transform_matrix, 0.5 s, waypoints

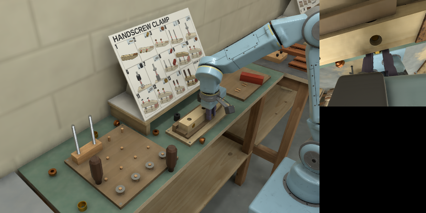R 426 112 41, -3 -13 -99, 1 -99 13, 17. Base. Camera 10 867 665, 54 -62 -57, -75 -66 0
matrix: 1.000 0.009 -0.027 0.426 0.005 -0.992 -0.129 0.112 -0.028 0.128 -0.991 0.041; gripper: 0.017
base: 0.000 0.000 0.000

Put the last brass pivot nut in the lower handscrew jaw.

matrix: 1.000 0.014 -0.026 0.426 0.011 -0.992 -0.129 0.113 -0.028 0.128 -0.991 0.041; gripper: 0.032
